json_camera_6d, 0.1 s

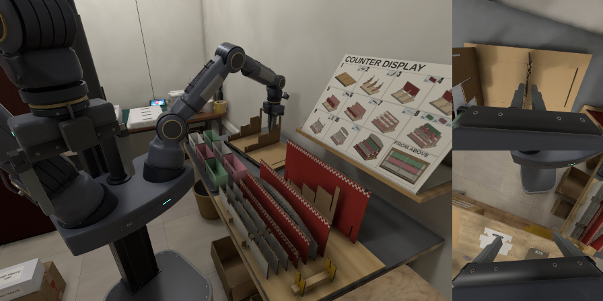R -207 53 355, 3 88 47, 67 -37 64, 110. L 232 -122 1178, -1 89 45, 51 39 -76, 15. Base. Camera 585, -4 -88 -47
{"right": {"position": [-0.207, 0.053, 0.355], "rotation": [-0.744, -0.294, 0.600, 0.667, -0.374, 0.644], "gripper": 0.110}, "left": {"position": [0.232, -0.122, 1.178], "rotation": [0.858, -0.228, 0.460, 0.513, 0.393, -0.763], "gripper": 0.015}, "base": [0.000, 0.000, 0.000]}

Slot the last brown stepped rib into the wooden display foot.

{"right": {"position": [-0.207, 0.053, 0.355], "rotation": [-0.744, -0.293, 0.600, 0.667, -0.375, 0.644], "gripper": 0.110}, "left": {"position": [0.231, -0.126, 1.176], "rotation": [0.858, -0.229, 0.460, 0.513, 0.392, -0.763], "gripper": 0.015}, "base": [0.000, 0.000, 0.000]}
